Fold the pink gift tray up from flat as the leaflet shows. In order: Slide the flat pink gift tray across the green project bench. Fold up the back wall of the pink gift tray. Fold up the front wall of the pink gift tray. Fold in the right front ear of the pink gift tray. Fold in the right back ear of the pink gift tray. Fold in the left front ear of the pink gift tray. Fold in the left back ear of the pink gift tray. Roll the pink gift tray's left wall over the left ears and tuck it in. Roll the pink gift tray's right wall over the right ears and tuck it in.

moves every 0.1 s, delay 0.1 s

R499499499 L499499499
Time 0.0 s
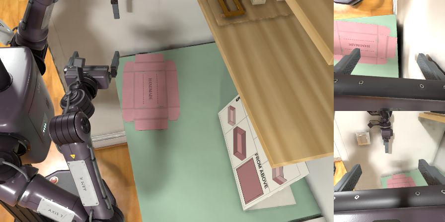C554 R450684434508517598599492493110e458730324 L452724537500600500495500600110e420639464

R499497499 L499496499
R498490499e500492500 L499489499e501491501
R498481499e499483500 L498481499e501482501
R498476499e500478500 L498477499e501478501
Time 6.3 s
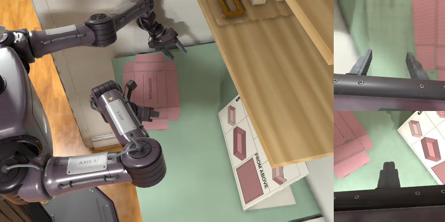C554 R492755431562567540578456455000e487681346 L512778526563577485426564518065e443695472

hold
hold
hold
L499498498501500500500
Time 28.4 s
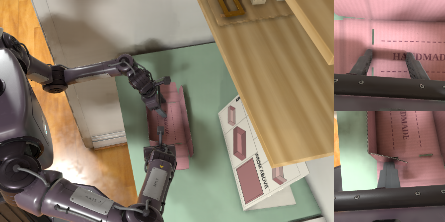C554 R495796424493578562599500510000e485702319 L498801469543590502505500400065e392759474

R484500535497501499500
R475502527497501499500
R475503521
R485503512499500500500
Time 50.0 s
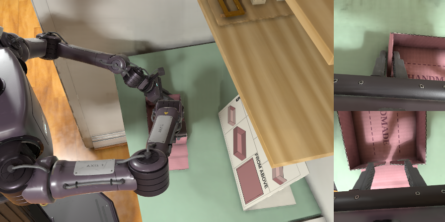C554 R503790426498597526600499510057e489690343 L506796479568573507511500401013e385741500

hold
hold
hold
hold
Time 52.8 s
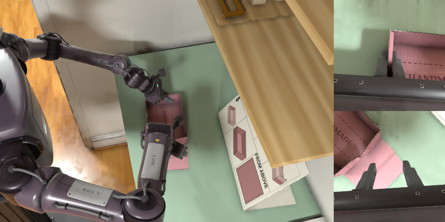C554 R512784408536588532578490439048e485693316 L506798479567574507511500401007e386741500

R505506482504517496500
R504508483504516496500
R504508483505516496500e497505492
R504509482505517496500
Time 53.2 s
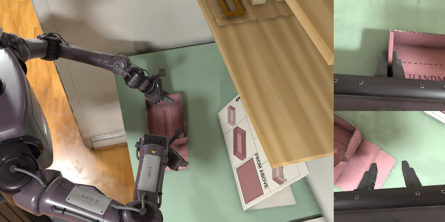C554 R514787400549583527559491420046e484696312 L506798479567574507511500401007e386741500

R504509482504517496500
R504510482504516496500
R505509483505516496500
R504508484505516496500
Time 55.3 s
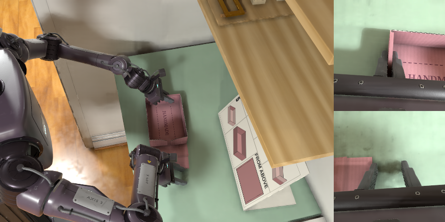C554 R517800391568573506510499400045e483712318 L507798479567574508512500401007e386741500

R497482509e501498503
R497482511e501499506
R497484512e501500507
R496487512
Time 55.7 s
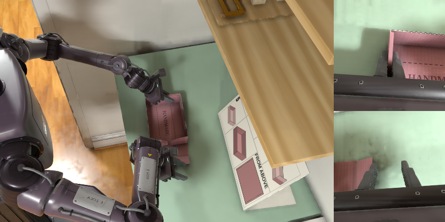C554 R517793394568573506510499400045e484712319 L507798479567574508512500401007e386741500

R496490511
R497494508
R497498504
R498504491
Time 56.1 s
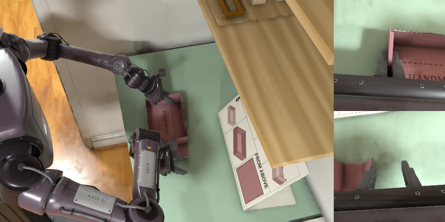C554 R516790397568573507510500400046e484712321 L507798479567574508512500401007e386741500

R499510479
R500518481
R500524490
R500520498
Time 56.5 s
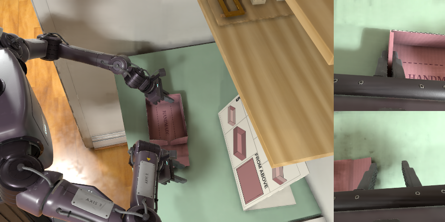C554 R516797390568573507510500401046e483711315 L507798479567574508511500401007e386741500

R500512503
R500505505
R499499507
R499490506
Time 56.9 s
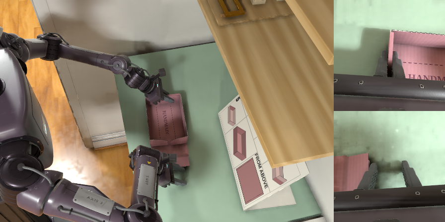C554 R516800392568573507511500401046e483712317 L507798479567574508511500401007e386741500

R500481505
R499477509
R499476514
R498477518
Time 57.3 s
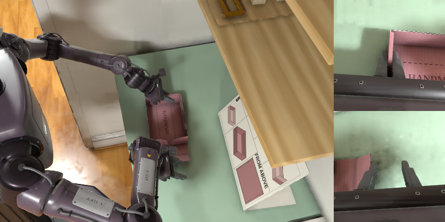C554 R516791395568573507511500401046e483713318 L507798479567574508512500401007e386741500

R498478521e505503524
R498481524
R497484527501501500500
R497490527508501501500
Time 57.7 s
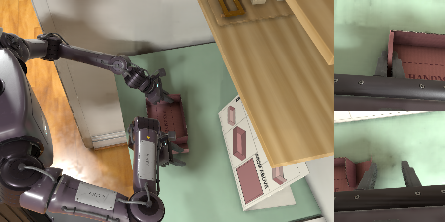C554 R515783405568573508510501401046e485715329 L507798479567574508512500401007e386741500

R498495526515500501500
R498499524518500501500
R498501524519500502500
R498505523520499502500
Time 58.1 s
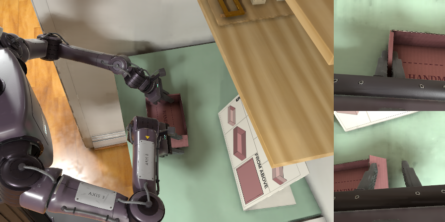C554 R514782416566571525509525404046e484713324 L507798479567574508512500401007e386741500

R498506521519499501500
R499504512511500501500
R499501504
R499500501501499500500
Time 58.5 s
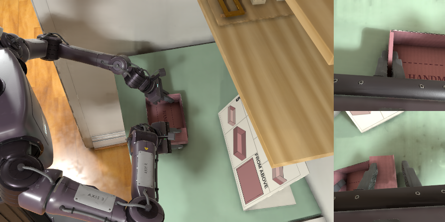C554 R513784422565566537509542410046e484712321 L507798479567574508512500401007e386741500

hold
hold
R499508504500500500490
R499515509
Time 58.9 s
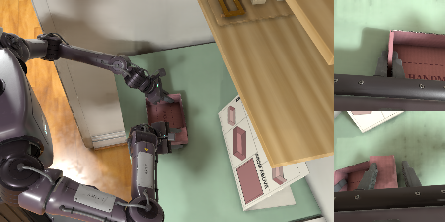C554 R513785423565566538509543410046e484712322 L507798479567574508512500401007e386741500

R498514515
R498509518498500500500
R498506513491500500500
R499505506485500499500
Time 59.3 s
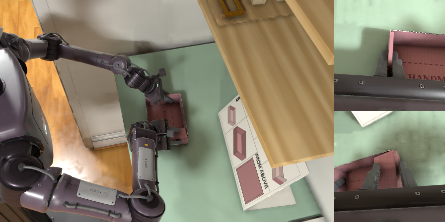C554 R512789429565568534509537408037e484716330 L507798479567574508512500401007e386741500

R499506502482500498500
R500508500481500498500e494517534
R500509498480500499500
R500509496482500499500
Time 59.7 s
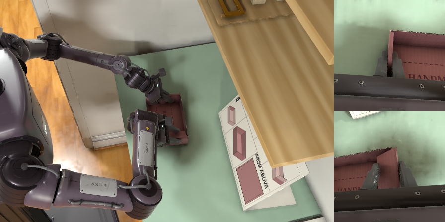C554 R512792430567572515510511401037e482724344 L507798479567574508512500401007e386741500

R500513492488500499500
R501516489
R502510491
R501504496
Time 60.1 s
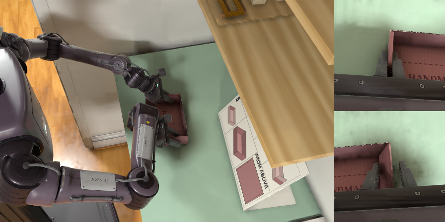C554 R512796427568573508510500401037e480726347 L507798479567574508512500401007e386741500

R501502499
hold
hold
R501501499500500500463
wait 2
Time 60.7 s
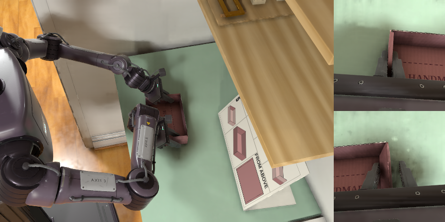C554 R512797427567574507510500401036e480726347 L507798479567574508512500401007e386741500

hold
hold
hold
hold
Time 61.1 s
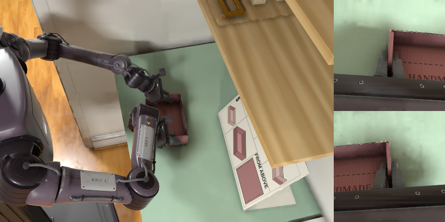C554 R512797427567574508511500401006e480726347 L507798479567574507512500401007e386741500

hold
hold
R501500499500501498505 L499505499
R501501499 L499502499
